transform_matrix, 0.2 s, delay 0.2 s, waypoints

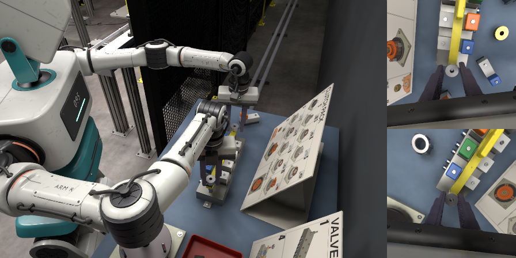R 491 -113 949, 0 0 -100, 100 -8 0, 29. L 613 113 950, 0 0 -100, -98 22 0, 37. Base. Camera 422 -597 1606, 4 74 -67, 99 -9 -4
right matrix: 0.080 0.997 -0.001 0.491 0.997 -0.080 -0.001 -0.113 -0.001 -0.001 -1.000 0.949; gripper: 0.029
left matrix: -0.218 -0.976 -0.003 0.613 -0.976 0.218 0.003 0.113 -0.003 0.003 -1.000 0.950; gripper: 0.037
base: 0.000 0.000 0.000

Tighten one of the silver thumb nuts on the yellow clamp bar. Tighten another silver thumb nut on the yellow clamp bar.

right matrix: 0.079 0.997 -0.001 0.491 0.997 -0.079 0.000 -0.113 0.000 -0.001 -1.000 0.949; gripper: 0.000
left matrix: -0.045 -0.999 -0.003 0.613 -0.999 0.045 0.003 0.113 -0.003 0.003 -1.000 0.950; gripper: 0.000
base: -0.001 0.000 0.000
